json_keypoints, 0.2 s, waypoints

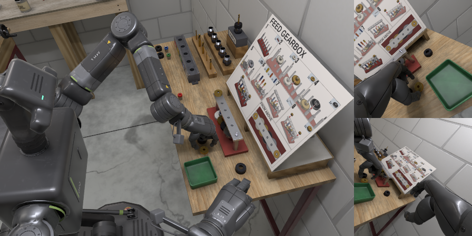R 518 -190 166, 37 34 -86, 64 58 50, 51, tips 15 14 124, 23 79 126, 6 79 125, -10 40 66, -21 39 59. L 498 73 42, 0 0 -100, -100 0 0, 23, tips 15 -20 124, 15 -73 125, 6 -44 74, -10 -40 66, -21 -39 60. Base. Camera 404 -448 782, 2 67 -74, 98 -14 -10
{"right": {"points": [473.3, -231.1, 269.3, 495.2, -210.5, 147.9, 540.0, -169.3, 183.5], "thumb": [15.1, 13.8, 124.3], "index": [23.4, 79.4, 125.8], "middle": [6.4, 79.2, 125.4], "ring": [-9.7, 40.0, 65.9], "little": [-21.2, 39.3, 59.4]}, "left": {"points": [498.3, 72.8, 162.1, 476.5, 72.9, 42.1, 519.7, 73.0, 42.0], "thumb": [15.2, -20.2, 124.1], "index": [15.5, -73.1, 125.2], "middle": [6.0, -43.5, 74.5], "ring": [-9.6, -40.2, 66.3], "little": [-21.5, -39.2, 60.0]}, "base": [0.0, 0.0, 0.000]}

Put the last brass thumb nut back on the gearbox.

{"right": {"points": [473.2, -230.8, 269.3, 495.1, -210.4, 147.9, 539.9, -169.1, 183.4], "thumb": [15.2, 14.5, 124.3], "index": [23.4, 80.0, 125.0], "middle": [6.4, 78.4, 125.3], "ring": [-9.8, 39.9, 65.8], "little": [-20.9, 39.1, 58.9]}, "left": {"points": [497.5, 73.3, 155.1, 475.7, 73.3, 35.1, 518.9, 73.5, 35.0], "thumb": [15.2, -20.4, 124.2], "index": [15.3, -73.3, 125.2], "middle": [6.0, -43.6, 74.7], "ring": [-9.6, -40.2, 66.4], "little": [-21.3, -39.2, 59.4]}}
